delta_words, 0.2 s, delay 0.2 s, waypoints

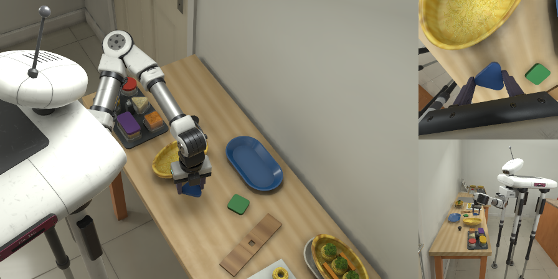R 4 1342 852, 0 100 0, 96 0 28, 58. Base. Camera 1418, 4 79 61, 100 -5 0

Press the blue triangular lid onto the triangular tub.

R left 10 up 34 away 64 ccw 14 close 14 B500500500
